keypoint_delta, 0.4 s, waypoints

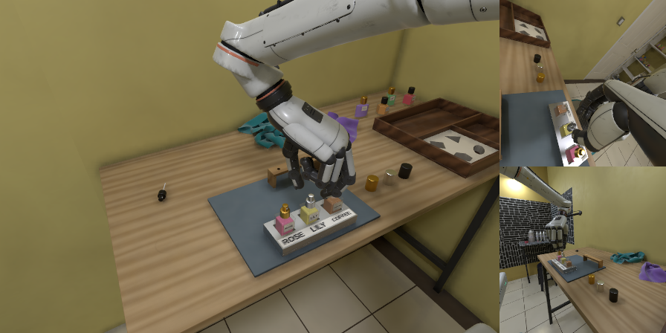R 119 380 470, 0 100 0, 94 0 -34, 34, tips 21 39 177, 34 94 178, 9 94 178, -14 57 93, -31 55 84. Camera 513, -2 58 82, 100 3 0

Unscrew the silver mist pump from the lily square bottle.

R501513500500500500500499500t500501500l500500499
